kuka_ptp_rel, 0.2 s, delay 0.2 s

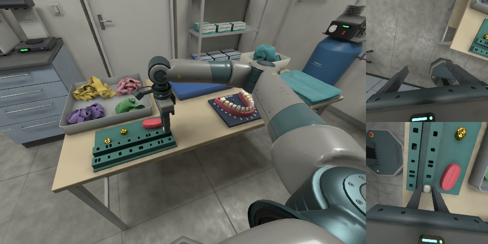R joints 85 40 -81 112 -92 96 -12, 560 -179 52, 0 0 -100, 99 -11 0, 33. L joints 117 71 -85 116 113 -113 69, 441 422 264, 0 0 -100, 33 -94 0, 128. Torso joints 627. Base. Head -28 44. Camera 128 -37 517, 64 -33 -69, -46 -89 0

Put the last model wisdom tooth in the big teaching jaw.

R: PTP_REL {A1 -0.03, A2 -0.06, A3 -0.05, A4 -0.04, A5 -0.02, A6 0.03, A7 0.04}
R: GRIP(0.0)
